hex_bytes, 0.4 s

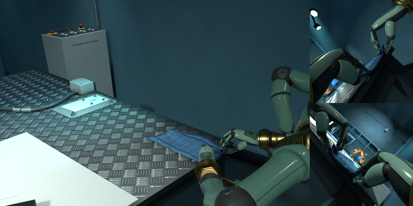R 188 533 893, -65 71 27, -65 -70 27, 1, tips 13 30 105, 18 44 106, 3 43 106. L 120 535 830, 1 71 70, -1 70 -71, 2, tips 13 -30 105, 17 -44 106, 3 -45 106. Camera 1344, -3 37 93, 100 7 0

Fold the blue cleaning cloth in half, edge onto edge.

7F88CD73D9087FF7FFFFF7FD83A7F28017E27F78007EB8017ED73E7366F07F7815FFF8047CE7FC8058107FD7FE8227F3
